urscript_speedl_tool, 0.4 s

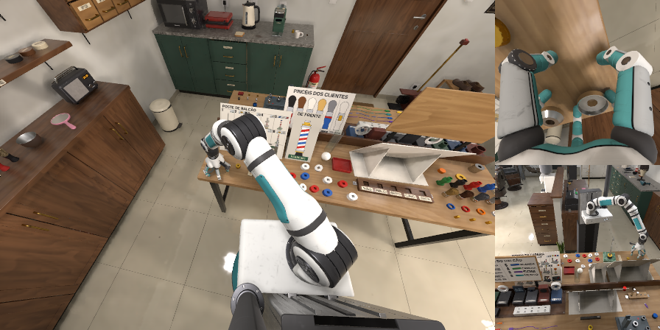R -182 870 528, 0 100 0, -100 0 3, 105, tips 0 -59 147, 55 -18 147, 36 49 147, -36 49 147, -55 -18 147. Base. Camera 888, 0 84 54, 100 0 0

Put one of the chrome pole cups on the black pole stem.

speedl(in_tool([0.000, 0.000, -0.023, 0.00, 0.00, 0.00]), a=5)
rq_move(107)
set_thumb([0.000, 0.007, 0.000])
set_index([0.004, -0.002, 0.000])
set_middle([-0.002, 0.003, -0.001])
set_ring([0.000, 0.001, 0.000])
set_little([-0.004, -0.002, 0.000])
set_base([0.000, 0.000, 0.000])
